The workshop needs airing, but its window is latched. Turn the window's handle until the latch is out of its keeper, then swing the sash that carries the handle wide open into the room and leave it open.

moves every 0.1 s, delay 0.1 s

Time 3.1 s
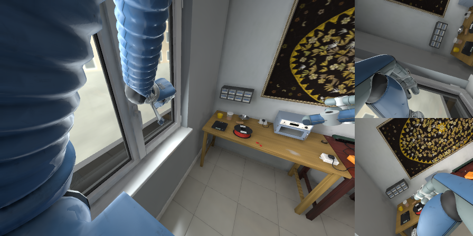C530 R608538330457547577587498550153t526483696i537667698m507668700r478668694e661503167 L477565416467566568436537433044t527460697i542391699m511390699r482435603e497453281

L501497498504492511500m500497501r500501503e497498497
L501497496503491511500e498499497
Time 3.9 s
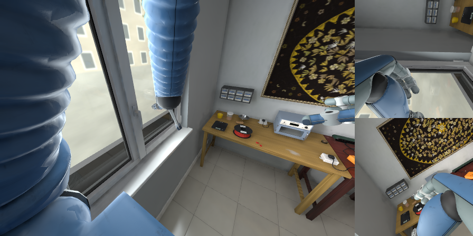C530 R608538330457547577587498550153t526483696i537667698m507668700r478668694e661503167 L476564413437551559445524420051t527463698i542387699m511387700r482436607e496452276

L493500491494487507500e503502505
L492500492493487506500e500501509
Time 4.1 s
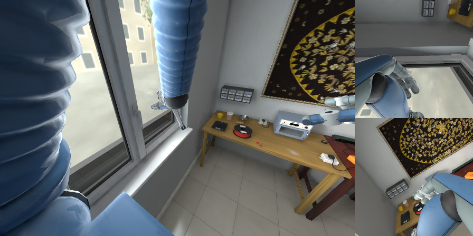C530 R608538330457547577587498550153t526483696i537667698m507668700r478668694e661503167 L475564411431549553450520416051t527463698i542387699m511387700r482436607e497452276

L490500493491487504500e491496515
L488500493489487503500e478491525
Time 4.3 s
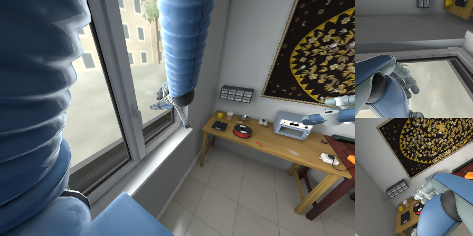C530 R608538330457547577587498550153t526483696i537667698m507668700r478668694e661503167 L473564409425548545456515411051t527463698i542387699m511387700r482436607e497452277

L488500493488488501500e469487530
L490500493489491500500e467487530
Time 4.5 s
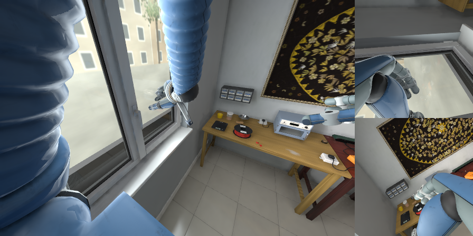C530 R608538330457547577587498550153t526483696i537667698m507668700r478668694e661503167 L471564408421550536463508407051t527463698i542387699m511387700r482436607e493451280

L493499495492494499500e475491524
Le486496516
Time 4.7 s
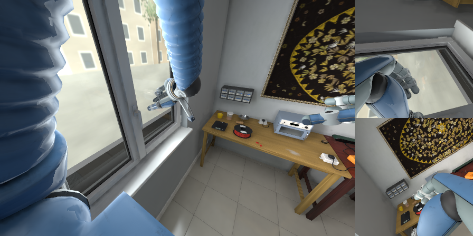C530 R608538330457547577587498550153t526483696i537667698m507668700r478668694e661503166 L470564406419552528468502405051t527463698i542387699m511387700r482436607e488448284

L498499498
hold
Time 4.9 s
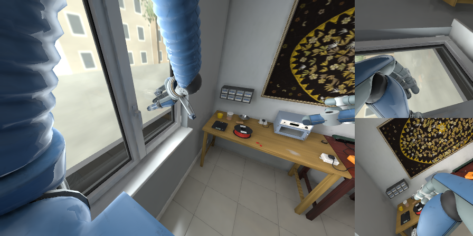C530 R608538330457547577587498550153t526483696i537667698m507668700r478668694e661503166 L470564405419553526470500405051t527463698i542387699m511387700r482436607e484447286

hold
hold
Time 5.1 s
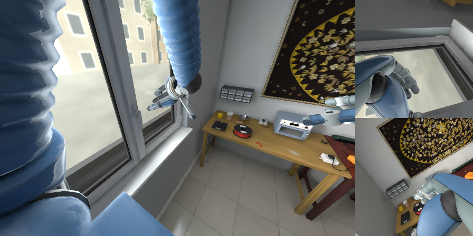C530 R608538330457547577587498550153t526483696i537667698m507668700r478668694e661503166 L470564405419553526470500405051t527463698i542387699m511387700r482436607e484447287

hold
hold
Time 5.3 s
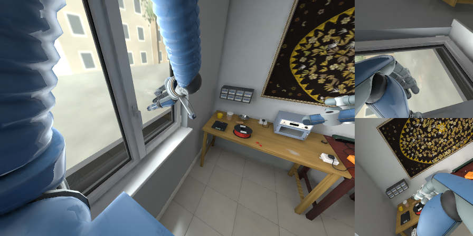C530 R608538330457547577587498550153t526483696i537667698m507668700r478668694e661503166 L470564406419553526470500405051t527463698i542387699m511387700r482436607e483447287

R497498499 L497498499
R496497499 L496498499
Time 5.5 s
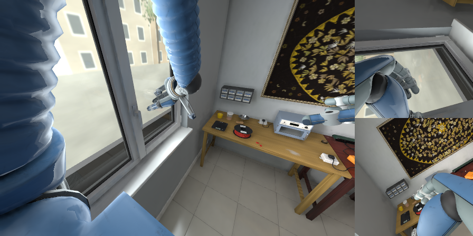C530 R608538330457547577587498550153t526483696i537667698m507668700r478668694e661503166 L470565405419553526470500405051t527463698i542387699m511387700r482436607e484447287

L496498499
hold
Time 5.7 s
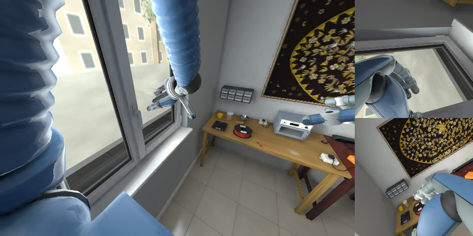C530 R608538330457547577587498550153t526483696i537667698m507668700r478668694e661503166 L469564405419553526470500405051t527463698i542387699m511387700r482436607e483447287

R497498500
hold
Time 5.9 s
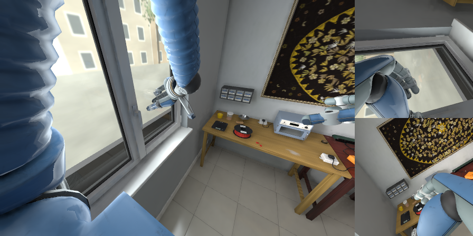C530 R608537330457547577587498550153t526483696i537667698m507668700r478668694e661502167 L469564405419553526470500405051t527463698i542387699m511387700r482436607e483446287

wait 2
L492511499e493501521
L485524498e483501539
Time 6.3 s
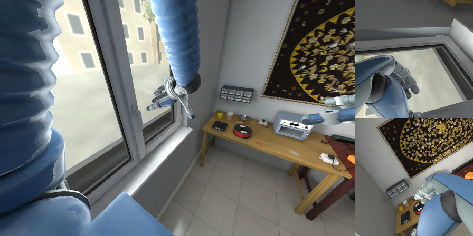C530 R608538330457547577587498550153t526483696i537667698m507668700r478668694e661502167 L469564405419553526470500405051t527463698i542387699m511387700r482436607e483446287

L476541498e483506553
L470552498e497513554
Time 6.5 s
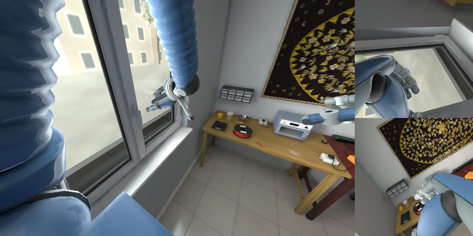C530 R608537330457547577587498550153t526483696i537667698m507668700r478668694e660502167 L468567405419553526470500405051t527463698i542387699m511387700r482436607e480446291

L467557499e510520552
L467556498e516524550
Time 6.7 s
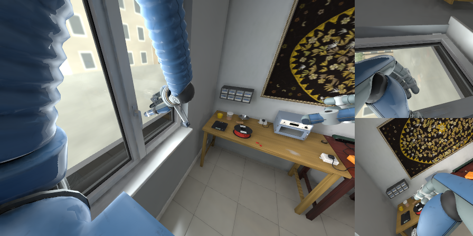C530 R608537330457547577587498550153t526483696i537667698m507668700r478668694e661502167 L463575405419553526470500405051t527463698i542387699m511387700r482436607e478447300

L468547499
L469537502t500496500i500503500m500504500
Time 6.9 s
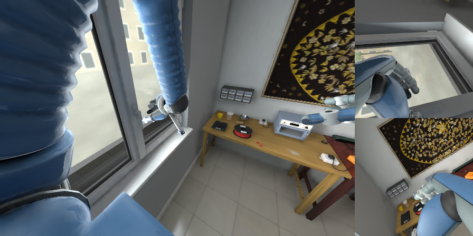C530 R608537330457547577587498550153t526483696i537667698m507668700r478668694e661502166 L458585405419553526470500405051t527463698i542387699m511387700r482436607e481451307

L471525504t500495500i500504500m500505500
L475518505i500504500m500505500
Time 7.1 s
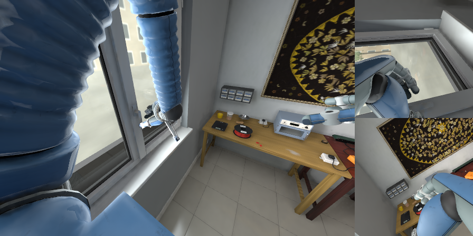C530 R608538330457547577587498550153t526483696i537667698m507668700r478668694e661503166 L453592405419552526470500405049t527462698i542387699m511388700r482436607e482454314

L480512504t500496500i500504500m500505500
L486508503i500504500m500505500
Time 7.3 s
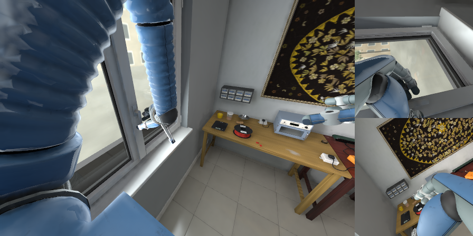C530 R608537330457547577587498550153t526483696i537667698m507668700r478668694e661503166 L449596406419553526470500405042t527459698i542390699m511391700r482436607e481456318

L491504502t500497500i500504500m500505500
Lt499497500i500504500m500505500
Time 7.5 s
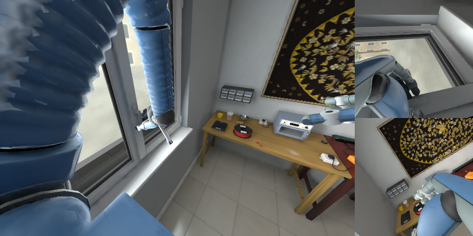C530 R608537330457547577587498550153t526483696i537667698m507668700r478668694e661503166 L446597407419553526470500405037t527457698i542393699m511395700r482436607e481457321

Lt499497500i500504500m500505500
Lt500496500i500504500m500505500
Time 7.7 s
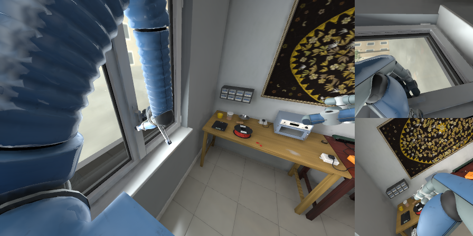C530 R608537330457547577587498550153t526483696i537667698m507668700r478668694e661503166 L446598407419553526470500405033t527455698i542395699m511398700r482436606e480457322

L498499499t500496500i500504500m500505500
Lt500496500i500504500m500505500
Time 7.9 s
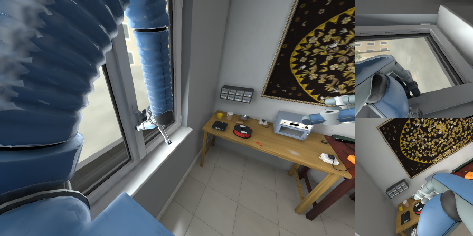C530 R608538330457547577587498550153t526483696i537667698m507668700r478668694e661503166 L446598407419553526470500405028t526453698i542398700m511401700r482436607e480457322

Lt500496500i500501500m500505500
Lt500496500i500499500m500505500
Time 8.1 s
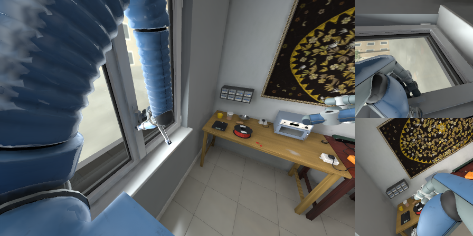C530 R608537330457547577587498550153t526483696i537667698m507668700r478668694e661503166 L446598407419553526470500405023t527451698i542400700m511404700r482436607e480457322

L498499499t500496500m500505500
Lt500496500m500506500
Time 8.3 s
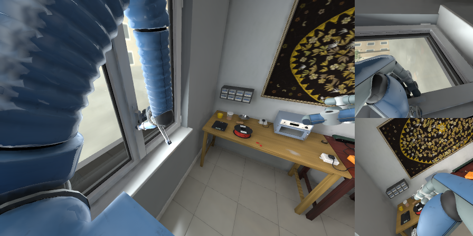C530 R608538330457547577587498550153t526483696i537667698m507668700r478668694e661503166 L446598407419553526470500405019t527448698i542400700m511407700r482436607e480457322

L499499499t500496500m500500499
Lt500496500
